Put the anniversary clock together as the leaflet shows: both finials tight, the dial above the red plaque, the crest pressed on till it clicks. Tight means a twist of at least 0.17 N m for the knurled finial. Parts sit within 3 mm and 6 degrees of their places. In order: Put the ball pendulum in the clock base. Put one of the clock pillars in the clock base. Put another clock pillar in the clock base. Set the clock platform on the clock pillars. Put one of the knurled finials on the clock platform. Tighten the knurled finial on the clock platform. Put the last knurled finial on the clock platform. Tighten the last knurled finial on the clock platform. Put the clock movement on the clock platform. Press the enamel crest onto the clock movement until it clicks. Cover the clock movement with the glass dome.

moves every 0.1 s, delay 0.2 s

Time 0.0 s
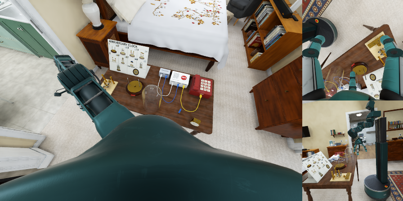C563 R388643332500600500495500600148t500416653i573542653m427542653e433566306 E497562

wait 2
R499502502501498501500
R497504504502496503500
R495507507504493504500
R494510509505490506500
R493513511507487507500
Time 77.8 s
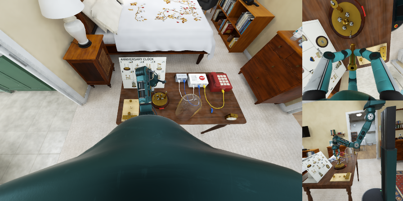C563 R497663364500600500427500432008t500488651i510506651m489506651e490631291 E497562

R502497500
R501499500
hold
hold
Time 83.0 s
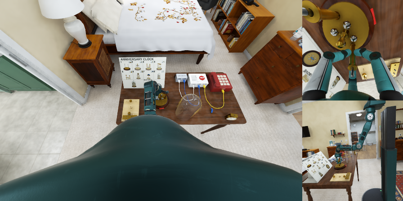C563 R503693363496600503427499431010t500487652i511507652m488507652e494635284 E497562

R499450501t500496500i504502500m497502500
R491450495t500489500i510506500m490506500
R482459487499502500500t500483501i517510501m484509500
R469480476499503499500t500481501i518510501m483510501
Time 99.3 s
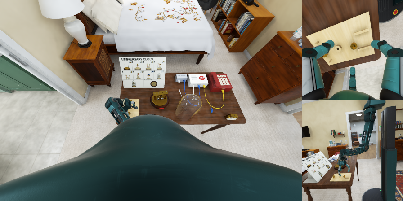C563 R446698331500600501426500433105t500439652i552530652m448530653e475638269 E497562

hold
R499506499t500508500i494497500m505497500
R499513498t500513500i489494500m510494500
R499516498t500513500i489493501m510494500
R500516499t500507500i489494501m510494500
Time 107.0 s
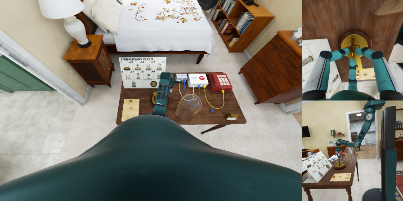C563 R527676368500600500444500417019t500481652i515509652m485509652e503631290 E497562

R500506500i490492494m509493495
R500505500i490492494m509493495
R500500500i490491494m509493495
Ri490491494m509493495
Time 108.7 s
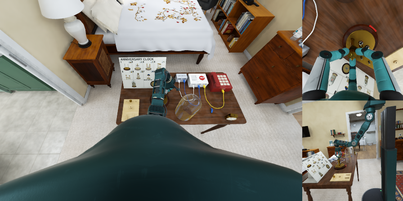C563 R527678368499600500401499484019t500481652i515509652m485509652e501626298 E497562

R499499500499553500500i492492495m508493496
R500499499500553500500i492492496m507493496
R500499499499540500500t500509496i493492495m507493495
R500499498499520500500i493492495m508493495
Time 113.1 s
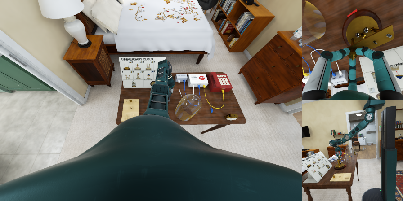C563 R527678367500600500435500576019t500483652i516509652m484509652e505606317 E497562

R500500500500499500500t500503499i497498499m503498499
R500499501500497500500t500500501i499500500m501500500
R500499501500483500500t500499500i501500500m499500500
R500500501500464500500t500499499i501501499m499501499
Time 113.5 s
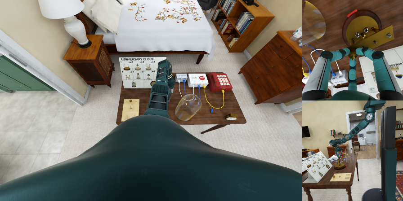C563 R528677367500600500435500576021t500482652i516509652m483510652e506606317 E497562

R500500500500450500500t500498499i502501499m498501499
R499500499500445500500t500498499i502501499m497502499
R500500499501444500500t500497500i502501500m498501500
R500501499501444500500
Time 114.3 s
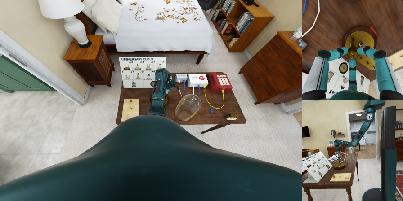C563 R528677368500600499410500456029t500477652i520511652m480511652e502627297 E497562

R501500500501458500500i501501501
R501500500501479500500
hold
hold
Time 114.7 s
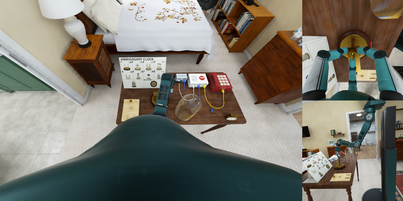C563 R528677368500600500456500410030t500476652i520512652m480512652e504632289 E497562

Ri499500500
R500500500500502500500t500504500i495497500m504498500
R500500500499503500500
R500500500499504500500t500504500i495497500m504497500
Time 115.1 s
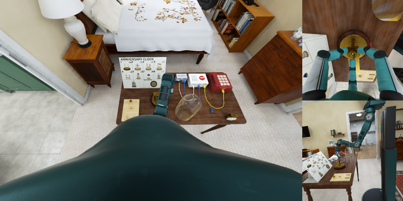C563 R528677368500600501457500410030t500476652i520512653m480512652e505632288 E497562

R500500500500507500500t500504500i495497500m505497500
R500500500500524500500t500504500i499499500m501500500
R500501500500542500500t500502499i495497498m504498498
R500501500499553500500t500505497i491495495m508495495
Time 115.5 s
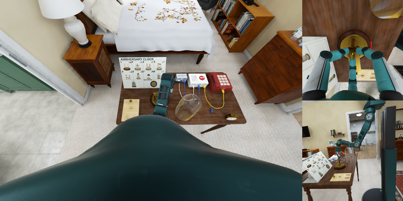C563 R528677368500600500449500414022t500481653i516509654m483510653e504632289 E497562

R499501501499555500500t500508496i488493493m512493493
R500500501500555499500
R500500501500555499500m510494495
R500500501500555500500
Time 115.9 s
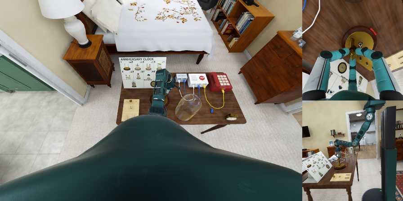C563 R528678368499600500405499470020t500481652i515509652m484509652e502628296 E497562

R500500501500554500500
R500500501500554500500
R500499501499551501500
R501499501499534501500
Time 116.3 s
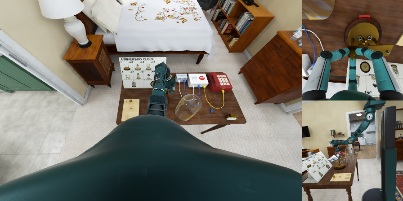C563 R528678368500600501411500545019t500482652i515509652m484509652e502617309 E497562

hold
hold
hold
R501500500501499500500t500504499i494497498m505497498
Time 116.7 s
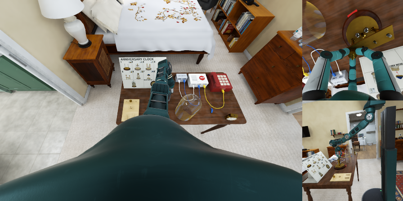C563 R528677367500600499435501576020t500482652i515509652m484509652e506605318 E497562

R501500500501494500500t500501500i500500501m501500500
R500500501500476501500t500499500i501500500m499500500
R500501501500457501500t500498499i501501499m499501499
R499501500500446500500t500498500i501501499m498501500
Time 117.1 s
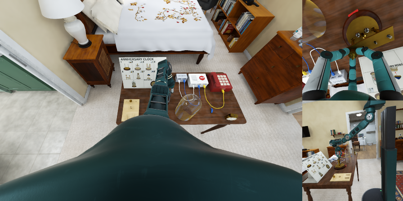C563 R528677368500600500430500572021t500481652i517510653m484509652e505606317 E497562

R499500500501444499500t500498500i502501499m497502500
R499499500501444500500t500498500
R500500499500445500500
R501501498500445500500i502501500
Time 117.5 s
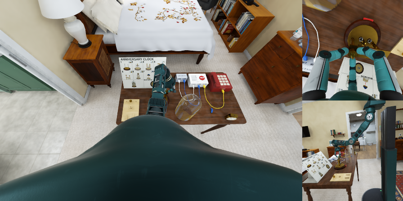C563 R528677368500600500400500506026t500479652i519511652m482511652e502620305 E497562

R500501499500445500500t500499500
R500501499501445500500m499501500
R500500500501448500500
R501500500501466500500
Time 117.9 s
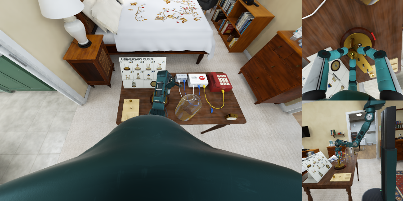C563 R527677368499600499425499434029t500477652i520512652m480511652e502629294 E497562

R501500500501486500500
hold
hold
R500500500500502500500t500502500i498499500m502499500
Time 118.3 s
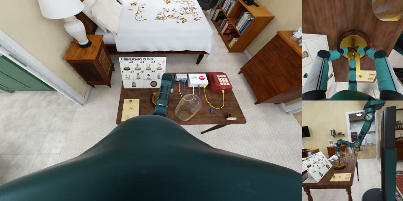C563 R527677368500600500457500410031t500477652i521512652m479512652e504632289 E497562

R500500500500503500500t500504500i496498500m506496500
R500499500500504500500m508495500
R500499500500508500500t500504500i496498500m504498500
R500500500499524500500t500504500i496497500m499500500
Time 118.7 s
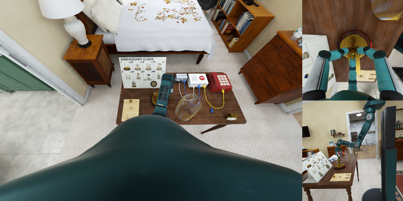C563 R528677368500600501455500411025t500479652i519511652m482510652e504632289 E497562

R500500499499542500500t500499500i499499499m502499499
R500500500500552500500t500503498i495497497m507496497
R500500500500555500500t500506497i492495496m512493495
R500500500500555500500t500509496i490494495m513492494
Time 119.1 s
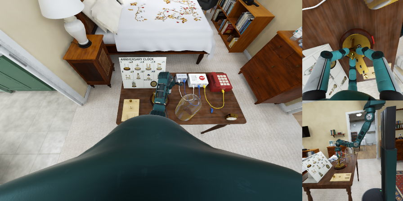C563 R528677368499600500423499436023t500480653i517510653m483510653e503631292 E497562

R500500500499555500500m512493494
R500500500499555500500
R500500500499555500500
R500500500499554500500
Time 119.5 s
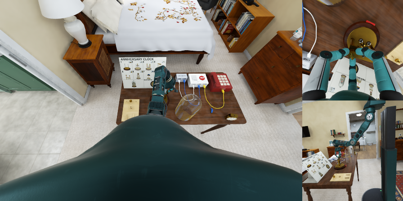C563 R528678368499600500400499509020t500481652i516509652m485509652e502623302 E497562

R500499500499551500500
R501499499499533499500
R501499499500514499500
R500499499500502500500t500506497i493496496m509494495
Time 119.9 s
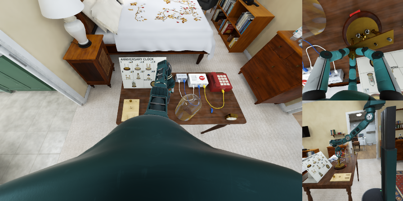C563 R528677368500600500432500573020t500481652i516509652m485509652e505608315 E497562

Rt500505498i494496497m508494496
Ri494497497m508494496
Rt500504498i495497498m507495497
R500500499500498500500t500501499i498499499m502498499
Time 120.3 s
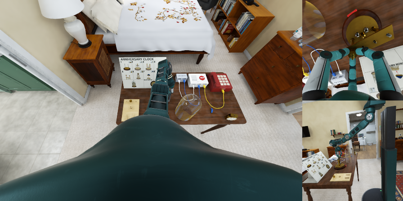C563 R528677368500600500435500576020t500481652i516509652m484509653e506605317 E497562

R500501499500494500500t500499500i501500500m499500500
R500501500500476500500t500499500m499501500
R500501501500457500500t500498500i502501500m499501500
R499500500500447500500t500497500i502501500m498501500
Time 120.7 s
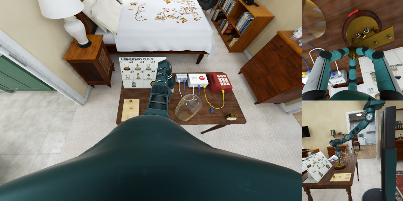C563 R528678368500600500430500572022t500480652i517510652m483510653e505606317 E497562

R499499499501445500500i502501500
R500499499501444500500t500499500m497502500
R501500499500444500500t500499500i501501500
R501500499500445499500
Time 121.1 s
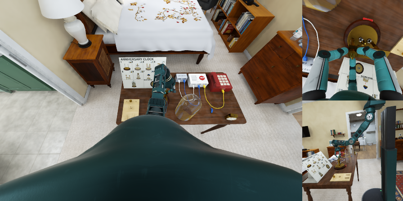C563 R527677368499600500400499506027t500477652i519511652m482511653e502620305 E497562

R500501499501445500500
R500500499501445500500
R501499500501448500500i501500500
R501499500501466500500
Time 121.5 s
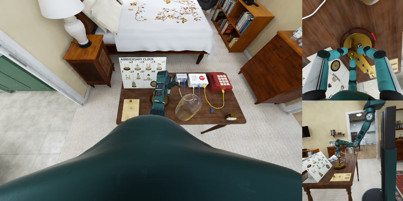C563 R527678368499600500425499434030t500477652i520511652m480512653e502630293 E497562

R501500500
R500501500500498500500
hold
Rt500501500i498499500m503498499
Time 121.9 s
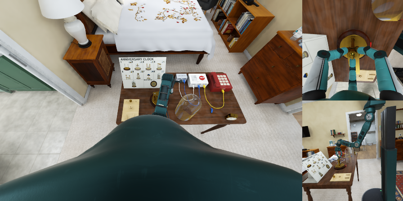C563 R528677368500600500457500410030t500477652i520512652m480512653e504632289 E497562

R500500500500502500500t500507500i496498500m505497499
R500499500500503500500t500509501m505497500
R500499500500504500500t500504501i496498500m504498500
R500500500500507500500t500498500i496498500m499500500
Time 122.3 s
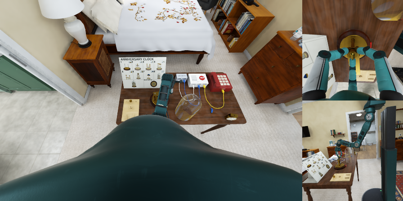C563 R528677368500600500455500411024t500480652i518511652m482510652e504632289 E497562

R499501499499524500500t500504498i497498499m504498498
R499501499499542500500t500508497i494496497m508495496
R499500501500552500500t500512496i491495495m511493495
R499500501500554500500t500512495i491494495m511493495
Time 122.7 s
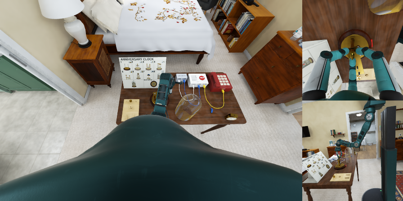C563 R527677368500600500436500423022t500481653i516509653m483510652e503631290 E497562

R499500501500555500500
R499500500499555500500i490494495m510494495
R499500501499555500500t500510496
R499499501499555500500
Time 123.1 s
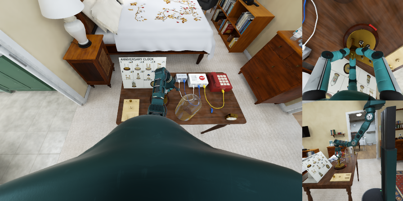C563 R528678368499600501401499489019t500482653i516509652m485509652e501626299 E497562

R499499500499555500500
R500499500500552500500
R500499500500533500500
R500499500499514500500
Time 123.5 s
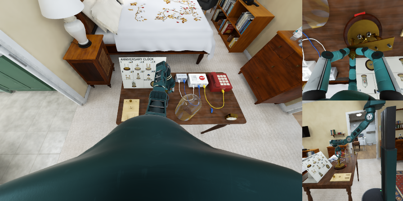C563 R528677368500600500421500561019t500482653i516509652m485509652e503613312 E497562

Rt500509496i492494496m507494496
R500499500500500501500t500507497i494495497m506495497
Rt500508497i494495497m506495497
Ri494495496m506495497
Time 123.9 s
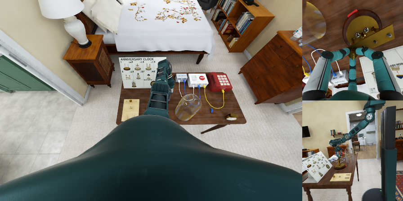C563 R528677368501600499436501576019t500482653i516509652m484509652e506604318 E497562

Rt500506497i495496497m505496497
R499500500500498500500t500502499i498499499m502499499
R499500500500494500500t500499500i501500500m499500500
R499500500500476500500t500499500m499501500
R499501500501457500500t500498500i502501500m498501500
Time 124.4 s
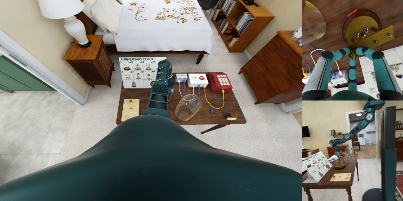C563 R528677368500600500435500576020t500482653i516509652m484509652e506605317 E497562

R499501500501447500500t500498500i502501500m498501500
R500501499500445500500t500495499i504502500m496502500
R501500499500444499500i502501500m497502500
R501501499500444499500t500498499m498501500
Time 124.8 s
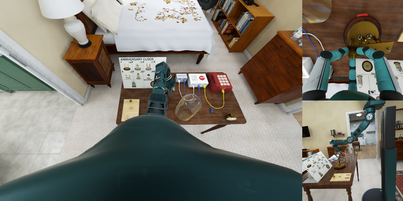C563 R527678368499600500406499535025t500479653i518511652m482510652e502617308 E497562

R501501499500445500500
R500501499500445500500t500501500
R501500499501445500500
R501499499501448500500
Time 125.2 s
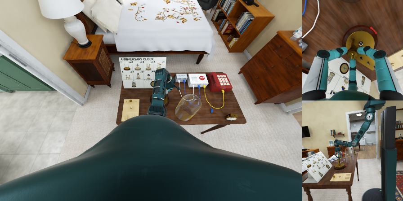C563 R528678368500600499409499458031t500475652i520512653m479512653e502628296 E497562

R501499500501466500500
hold
hold
hold
